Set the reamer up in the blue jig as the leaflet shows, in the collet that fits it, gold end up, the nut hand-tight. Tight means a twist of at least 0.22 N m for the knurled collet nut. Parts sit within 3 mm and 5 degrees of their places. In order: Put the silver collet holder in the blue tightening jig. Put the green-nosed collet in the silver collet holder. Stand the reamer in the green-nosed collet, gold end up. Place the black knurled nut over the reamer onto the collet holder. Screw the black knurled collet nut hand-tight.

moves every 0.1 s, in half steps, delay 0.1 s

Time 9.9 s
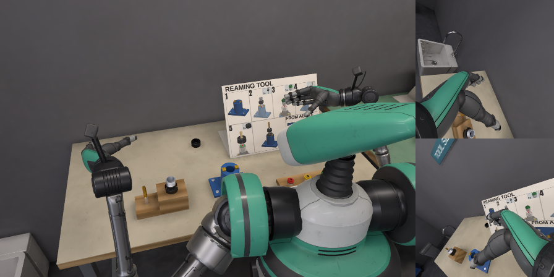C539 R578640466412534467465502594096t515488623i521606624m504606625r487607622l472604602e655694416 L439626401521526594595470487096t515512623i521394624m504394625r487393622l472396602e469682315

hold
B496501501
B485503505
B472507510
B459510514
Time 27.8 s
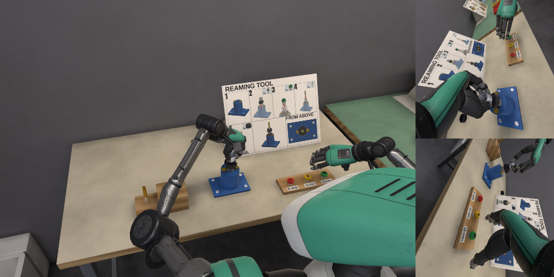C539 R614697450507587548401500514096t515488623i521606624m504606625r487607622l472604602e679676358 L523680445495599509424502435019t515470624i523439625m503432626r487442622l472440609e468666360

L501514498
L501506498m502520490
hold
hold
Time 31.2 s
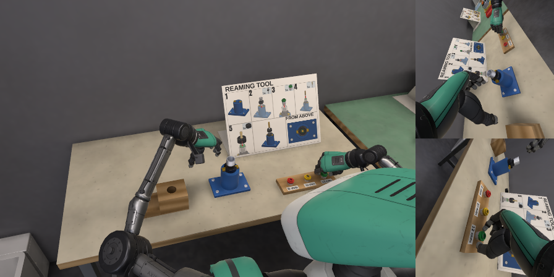C539 R613708453507587548401500514016t516524624i516568625m506543574r490540565l479539559e676680359 L495671434489597524416504446088t515504624i521403626m504400625r488403622l473405607e452665343

L400496457513514510500e460486425
Ri499504501 L402496458513514510500
L402498458511514509500
L405500460511514509500
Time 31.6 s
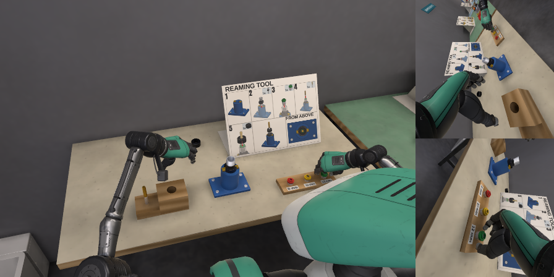C539 R613708453507587548401500514022t515521625i515572626m506543574r490540566l478539560e676680359 L474671425485593535410502456090t515506624i521401626m504401625r487400622l472401605e444662327

L412504464511514509500
L429516471509510508500
L452534480507506504500
L474544490
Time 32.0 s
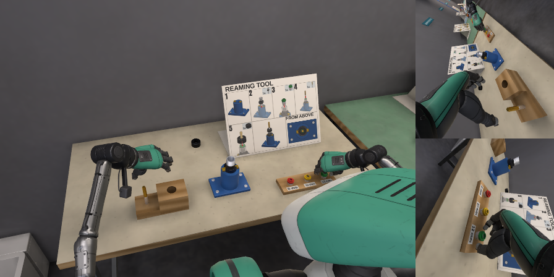C539 R613708453507587548401500514023t515521625i515573626m506543574r490540566l478539560e676680359 L455672417484588544407500464090t515506624i521401626m504401625r487400622l472401605e440659314

L490542497
L498528499
L501512498
hold
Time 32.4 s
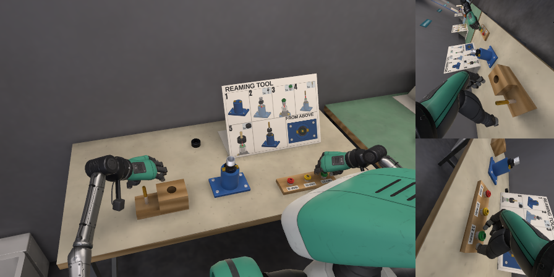C539 R613708453507587548401500514023t515521625i515573626m506543574r490540566l478539560e676680359 L452680416484587546406500466090t515506624i521401626m504401625r487400622l472401605e439659309

hold
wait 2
Rt500507500i500494500
hold
Ri500494500
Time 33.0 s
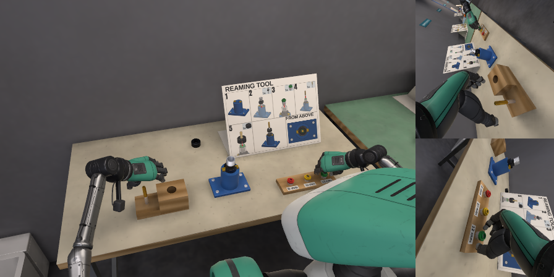C539 R613708453507587548401500514021t515522625i515572626m506543574r490540566l478539560e676680359 L452680416483587546406500465090t515506624i521401626m504401625r487400622l472401605e439659309

Rt500506500i500494500
Rt500505500i500494500
Rt500505500i500494500
Rt500503499i500495499 L500500500
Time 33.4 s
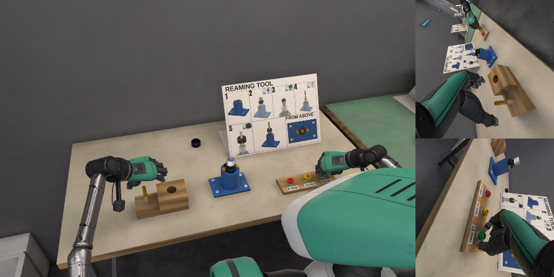C539 R613708453507587548401500514011t515529625i515565626m506543574r490540566l478539560e676680359 L452680416483587546406500465090t515506624i521401626m504401625r487400622l472401605e439659309

Rt500508497i501492497m500500498r500500498l501500498
Rt501512496i502488496m500500497r500500497
Rm500500497l501501497
Rt501513497i502488497m500500497r500500497l501500497
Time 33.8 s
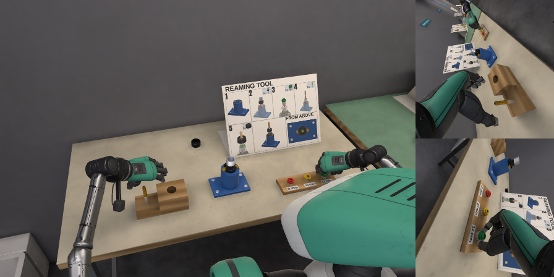C539 R613708453507587548401500514010t515529624i515564625m506544573r490540565l479539559e676680359 L452680416483587546406500465090t515506624i521401626m504401625r487400622l472401605e439659309

Rm500500497r500500497
R500488500m500500497r500500497l500500498
R500468500m500500497r500500497l500500498
R491444500500498500500
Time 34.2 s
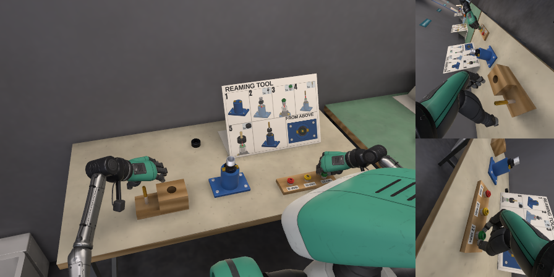C539 R613707453507587548401500514009t515530624i515564626m506544569r490540561l479539555e675680359 L452680416484587546406500465090t515506624i521401626m504401625r487400622l472401605e439659309

R470430499500494500500t501512497i502487496m500500497r500501497l500501498
R444432498500490500500
R420446496500486500500m500500497r500501498l500501498
R404458494500484500500
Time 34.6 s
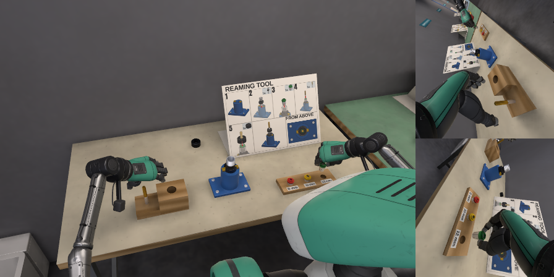C539 R607694453505587549400500510009t515530625i516564626m507544566r490540558l478540553e672678365 L452680416483587546406500465090t515506624i521401626m504401625r487400622l472401605e439659309

R400462494502484501500m500501498r500501499l500501498
R400460494502484501500
R400460494500482500500
R402460495500482500500m500501499r499501499
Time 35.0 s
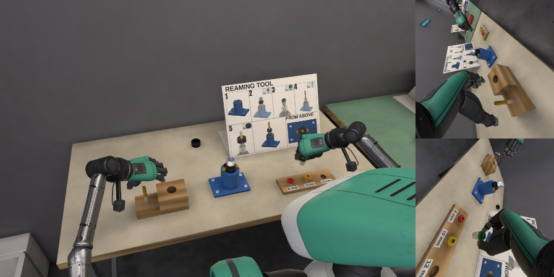C539 R586686452499587549400500498010t515529625i516564626m507545564r490541557l478541551e660679376 L452680416483588545406500465090t515506624i521401626m504401625r487400622l472401605e439659309

R402462495502484501500
R402462495502484501500
R402462495502482501500
R400462494502482501500
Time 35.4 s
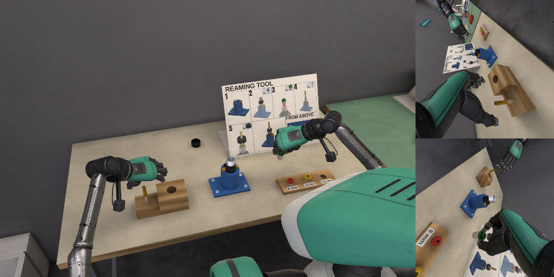C539 R564678451493587549401500485010t515529625i516564626m507546563r490542556l478541551e645676387 L452680416483587545406500465090t515506624i521401626m504401625r487400622l472401605e439659309

R399468491501484503500
R403478489501484503500
R409488486502484501500
R421496485502486501500
